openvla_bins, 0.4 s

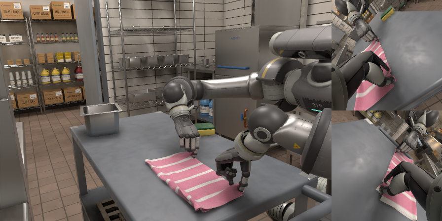R 82 133 812, 4 97 24, 37 20 -91, 7, tips 13 25 105, 13 53 106, 5 37 62, -8 34 55, -18 32 50. L 168 177 622, 5 97 24, 46 19 -86, 11, tips 13 -22 104, 13 -54 105, 5 -37 62, -8 -34 56, -17 -33 50. Camera 1201, -4 -97 -24

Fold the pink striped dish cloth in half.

130 130 124 128 128 128 0 128 133 128 129 120 127 128 128 128 128 128 128 128 128 128 126 127 132 128 128 128 5 128 125 128 129 132 128 128 128 128 128 128 128 128 128 128
